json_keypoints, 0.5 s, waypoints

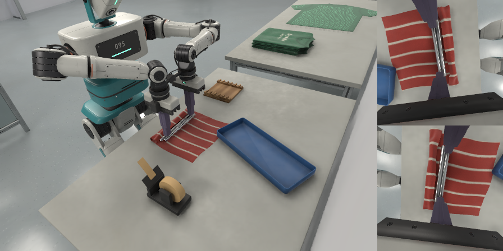R 468 -75 37, 0 0 -100, 99 11 0, 0. L 452 78 38, 1 0 -100, -99 -11 -1, 0. Base. Camera 1065 -519 659, -57 53 -63, 73 68 -8
{"right": {"points": [467.0, -75.4, 156.6, 457.6, -76.5, 36.5, 477.5, -74.3, 36.6]}, "left": {"points": [451.2, 77.9, 157.7, 442.0, 77.1, 37.7, 461.9, 79.3, 37.8]}, "base": [0.0, 0.0, 0.000]}

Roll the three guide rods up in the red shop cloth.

{"right": {"points": [428.3, -84.0, 154.7, 417.6, -84.8, 34.8, 437.5, -82.7, 34.7]}, "left": {"points": [414.1, 70.1, 155.8, 404.2, 68.8, 35.8, 424.1, 70.8, 35.8]}}
